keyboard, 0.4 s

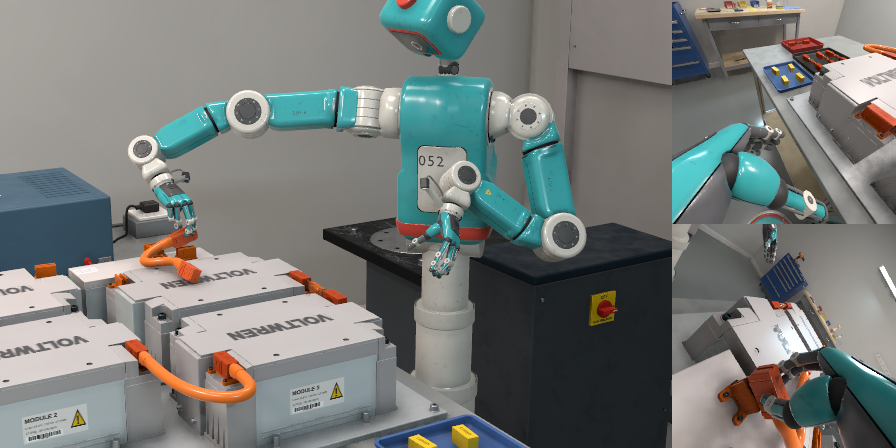R -276 559 1944, 11 98 -14, 65 -18 -74, 15, tips 10 18 82, 16 44 83, 4 43 82, -7 28 38, -14 27 35. L 148 569 1814, -72 67 -17, -46 -29 84, 63, tips 10 8 81, 14 -69 82, 3 -70 83, -8 -70 80, -19 -69 68. Camera 1588, 0 27 96, 100 0 0

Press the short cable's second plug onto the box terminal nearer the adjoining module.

R> d1 f1 w1 x15 thumb 0 -1 0 index 0 2 0 middle 0 1 0 ring 0 1 -1
